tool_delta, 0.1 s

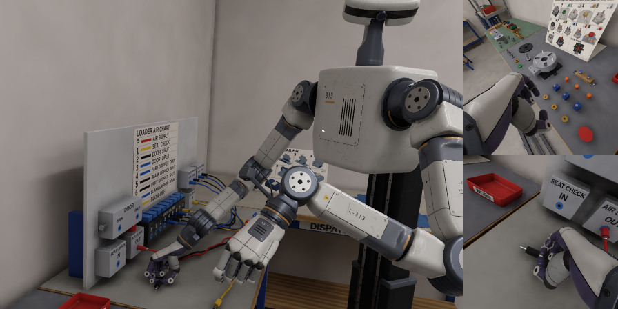R -176 579 1023, -2 93 -36, -100 0 5, 0, tips 18 39 105, 19 55 106, 6 44 66, -10 40 59, -21 40 54. L 15 345 654, -31 93 18, 52 0 86, 18, tips 17 -24 106, 17 -70 107, 6 -44 74, -10 -40 66, -22 -39 60. Base. Camera 574, 1 16 99, 100 -7 0

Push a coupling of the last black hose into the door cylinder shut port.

R500500500t500506497i501494498m500500498r500500499l500501498 L500500500500500500501t500501500m500500500r500500500l500500500 B500500500
